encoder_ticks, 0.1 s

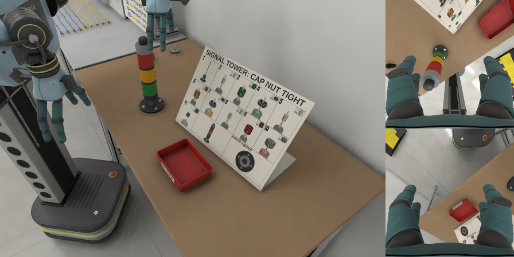R joints -11 114 26 129 117 -84 -43, 354 -278 264, 1 2 -100, 2 100 2, 112, tips 19 -66 131, 19 66 131, -19 66 131, -19 -66 131. L joints 117 14 -100 67 -65 97 -37, 520 48 332, 0 0 -100, 0 -100 0, 112, tips 19 66 131, 19 -66 131, -19 -66 131, -19 66 131. Torso joints 696. Base. Camera 724 -711 691, -10 71 -70, 99 14 0
1918,3346,2341,3519,3377,1095,1560,112,19,-66,131,19,66,131,-19,66,131,-19,-66,131,3376,2202,914,2811,1309,3156,1627,112,19,66,131,19,-66,131,-19,-66,131,-19,66,131,696,0,0,2048

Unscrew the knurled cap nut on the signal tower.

1953,3305,2268,3512,3357,1157,1617,112,19,-66,131,19,66,131,-19,66,131,-19,-66,131,3376,2201,914,2810,1309,3156,1627,112,19,66,131,19,-66,131,-19,-66,131,-19,66,131,696,0,0,2048
